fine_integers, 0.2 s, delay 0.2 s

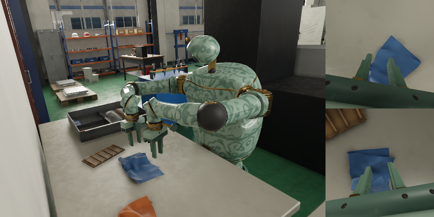R 496 -139 83, -1 0 -100, -99 -16 1, 34. L 461 18 81, 0 0 -100, 93 38 0, 34. Base. Camera 849 753 570, -48 -82 -32, -85 52 -7
49614,-13900,8267,23874,-20355,-67,3441,46103,1770,8141,-17510,-26054,-4,3385,0,0,0

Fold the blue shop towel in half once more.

47534,-14535,7599,21605,-22771,-50,3441,46326,1971,7852,-19636,-24481,30,3385,4,-13,1
